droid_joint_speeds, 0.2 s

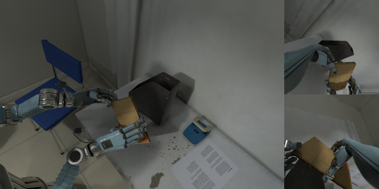R joints 8 7 -21 110 -77 -41 119, 583 -130 233, 87 32 -38, 49 -64 60, 108, tips 16 22 126, 25 148 129, 7 148 127, -11 148 123, -28 145 106. L joints 27 22 -23 124 10 -63 123, 568 -11 277, 31 -95 -9, -87 -32 37, 35, tips 16 -63 127, 25 -114 127, 6 -116 127, -11 -116 122, -27 -119 106. Torso joints 387. Camera 334 -415 875, 47 45 -76, 74 -67 7

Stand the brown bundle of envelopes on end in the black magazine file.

[0.00, 0.00, 0.00, 0.00, 0.00, 0.00, 0.00, 0.13, 0.000, 0.000, 0.000, 0.000, 0.000, 0.000, 0.000, 0.000, 0.000, 0.000, 0.000, 0.000, 0.000, 0.000, 0.000, 0.12, -0.20, -0.12, -0.17, -0.18, -0.02, 0.03, 0.70, 0.000, 0.000, 0.000, 0.000, 0.000, 0.000, 0.000, 0.000, 0.000, 0.000, 0.000, 0.000, 0.000, 0.000, 0.000, 0.000]
